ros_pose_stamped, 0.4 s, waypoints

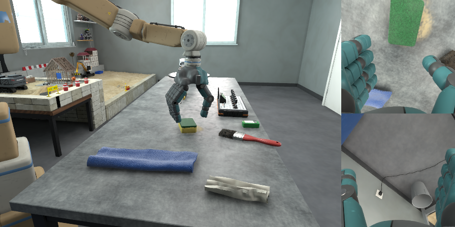R 662 -241 178, 0 0 -100, 0 100 0, 156, tips 0 -96 181, 43 93 184, 14 93 184, -14 93 184, -43 93 184. L 373 671 97, -1 -4 -100, 36 93 -4, 92, tips 0 60 180, 43 -57 184, 14 -57 184, -14 -57 184, -43 -57 184. Camera 1003 144 368, -78 54 -32, 57 82 0
right_pose: {position: {x: 0.6618, y: -0.2412, z: 0.1778}, orientation: {x: 0.000, y: -1.000, z: 0.001, w: 0.002}}
right_gripper: {position: 0.1564}
right_thumb: {thumb_x: 0.0000, thumb_y: -0.0958, thumb_z: 0.1806}
right_index: {index_x: 0.0427, index_y: 0.0929, index_z: 0.1837}
right_middle: {middle_x: 0.0142, middle_y: 0.0929, middle_z: 0.1837}
right_ring: {ring_x: -0.0142, ring_y: 0.0929, ring_z: 0.1837}
right_little: {little_x: -0.0427, little_y: 0.0929, little_z: 0.1837}
left_pose: {position: {x: 0.3732, y: 0.6708, z: 0.0966}, orientation: {x: -0.184, y: -0.983, z: 0.018, w: 0.003}}
left_gripper: {position: 0.0918}
left_thumb: {thumb_x: 0.0000, thumb_y: 0.0603, thumb_z: 0.1803}
left_index: {index_x: 0.0427, index_y: -0.0573, index_z: 0.1836}
left_middle: {middle_x: 0.0142, middle_y: -0.0573, middle_z: 0.1836}
left_ring: {ring_x: -0.0142, ring_y: -0.0573, ring_z: 0.1836}
left_little: {little_x: -0.0427, little_y: -0.0573, little_z: 0.1836}

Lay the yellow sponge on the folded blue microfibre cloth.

right_pose: {position: {x: 0.6612, y: -0.2413, z: 0.1783}, orientation: {x: 0.000, y: -1.000, z: 0.001, w: 0.001}}
left_pose: {position: {x: 0.3241, y: 0.7024, z: 0.0955}, orientation: {x: -0.246, y: -0.969, z: 0.021, w: 0.004}}
left_gripper: {position: 0.0922}
left_thumb: {thumb_x: 0.0000, thumb_y: 0.0600, thumb_z: 0.1808}
